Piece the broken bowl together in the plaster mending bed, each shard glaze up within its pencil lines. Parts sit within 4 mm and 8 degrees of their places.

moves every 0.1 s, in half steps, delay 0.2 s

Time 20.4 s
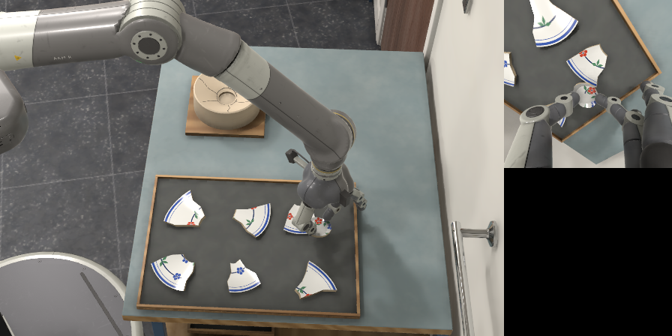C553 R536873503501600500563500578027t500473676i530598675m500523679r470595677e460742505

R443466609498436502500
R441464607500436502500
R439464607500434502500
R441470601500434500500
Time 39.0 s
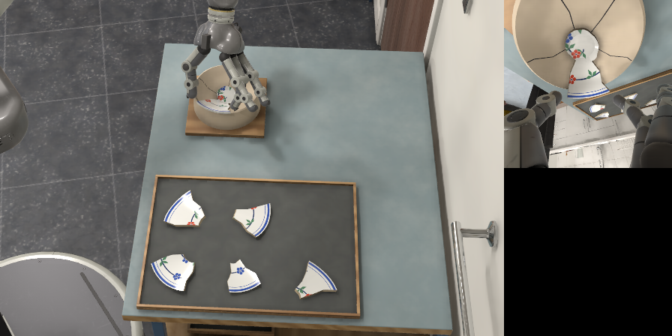C553 R481866575490585448587483454093t500441676i530621660m500557678r470620661e411748588

R500476500
R500488500
Rr500504496
Rr500503497
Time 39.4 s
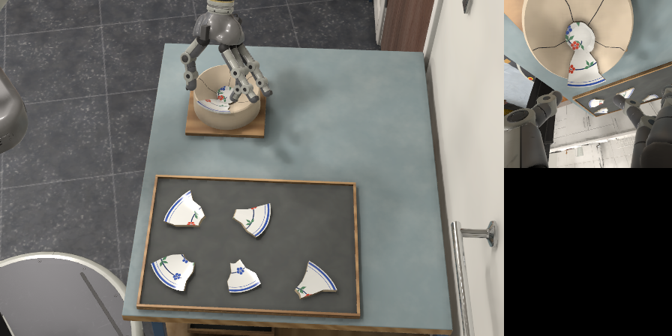C553 R481860575490585448587483454093t500441676i530624657m500557678r470621660e410744588

hold
R500500498t500502500m500498500
R505498489502496500500t500504500m500496500r500504496
R510496477506488499500t500504500
R519494452514472498500t500499500m500499500e489452491
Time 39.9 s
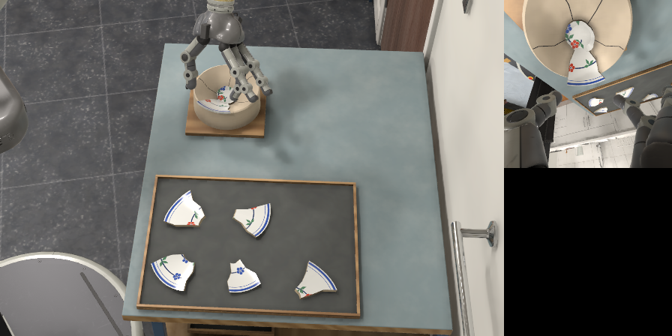C553 R481860574490585448588483455091t500442676i530624657m500556678r470620661e410743588

R530492426522458498500t500506500i500498502m500489499r500503497e495426476
R531492416526450499500t500499500i500501500m500498500r500505496
R527494419526450501500t500508500i500497503m500487499r500503497
R524494421526450503500t500501500i500501499m500504500r500505496
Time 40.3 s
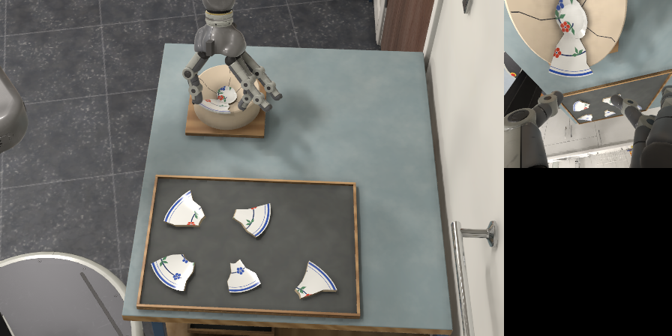C553 R488859558506593463598488485081t500445676i530624657m500549678r470620661e411728582

R522498425525450505500r500505496
R524504429521454506500t500498500e564450403
R527508431517456506500i500504496r500503497e562472409
R525512433517454508500e565480398
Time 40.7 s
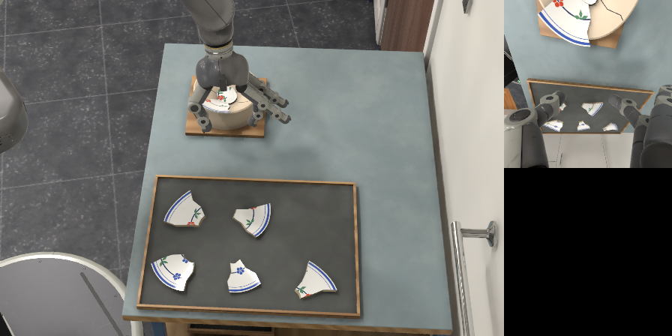C553 R493860542512598482598492520082t500446676i530622660m500552678r470624658e425713561

R528516427515452506500e565490392
R530522420513450505500e561500393
R528524421511448505500i500504496e559508391
R526526423509448505500
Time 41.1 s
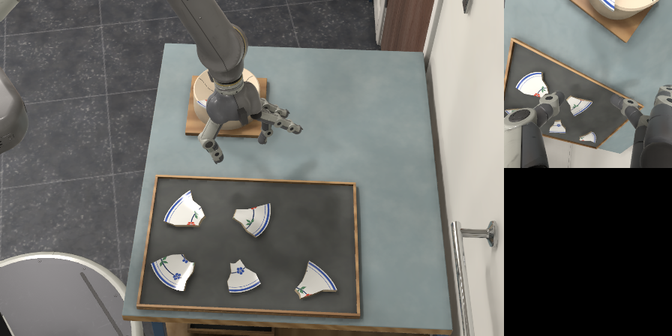C553 R499863529511599495586493551083t500446676i530622659m500552678r470624657e438711539

R528526423509448505500
R528532425507452507500i500503497
R530544428507454505500
R524550445506464503500
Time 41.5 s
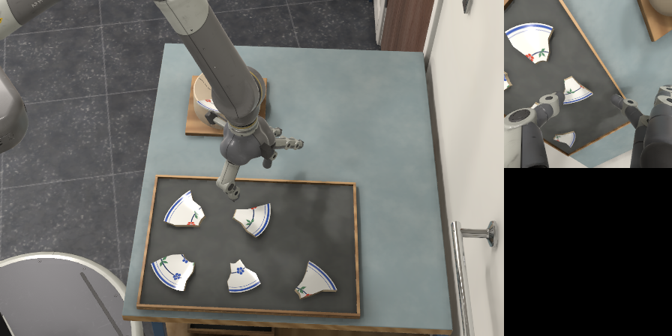C553 R505869512507600504560493580083t500446676i530622659m500552678r470624657e449716515

R514548466502482502500i500503497
R507536487
R502524498500500500500
R500512498
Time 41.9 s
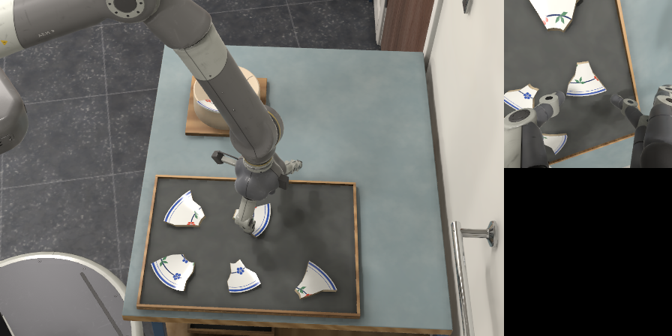C553 R508880504503600507545492589083t500446676i530621661m500552678r470624657e455726504

Ri500503497
hold
hold
Ri500503497
